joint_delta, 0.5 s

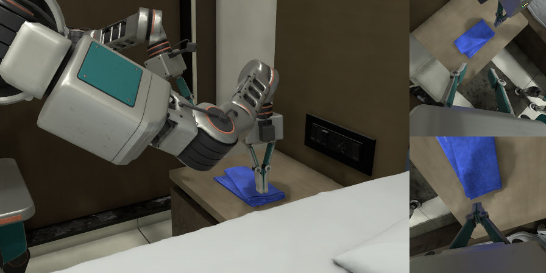R joints 105 14 -56 70 92 -130 10, 766 -174 65, -1 -13 -99, 98 -19 1, 0. L joints 111 30 -65 113 93 -101 49, 680 54 195, 24 -34 -91, -82 -57 0, 60. Torso joints 6. Camera 140 -1033 588, 45 82 -35, 88 -48 -1

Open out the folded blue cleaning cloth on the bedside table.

R505498499496513489509500
